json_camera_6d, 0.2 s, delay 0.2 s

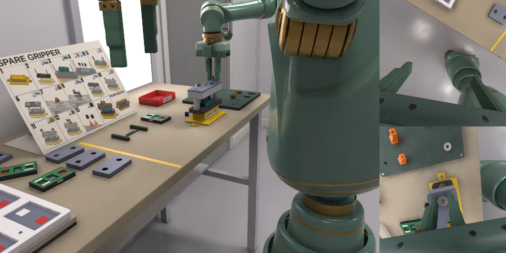R 84 -175 1238, 5 93 36, 86 15 -48, 19. L -80 -113 526, 4 93 35, 26 -35 90, 110. Base. Camera 400, -4 -93 -35
{"right": {"position": [0.084, -0.175, 1.238], "rotation": [0.504, -0.336, 0.796, 0.862, 0.146, -0.485], "gripper": 0.019}, "left": {"position": [-0.080, -0.113, 0.526], "rotation": [-0.965, -0.055, 0.258, 0.260, -0.352, 0.899], "gripper": 0.110}, "base": [0.000, 0.000, 0.000]}

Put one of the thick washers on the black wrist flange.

{"right": {"position": [0.084, -0.172, 1.239], "rotation": [0.504, -0.336, 0.795, 0.862, 0.146, -0.485], "gripper": 0.011}, "left": {"position": [-0.080, -0.113, 0.526], "rotation": [-0.965, -0.055, 0.258, 0.260, -0.352, 0.899], "gripper": 0.110}, "base": [0.000, 0.000, 0.000]}
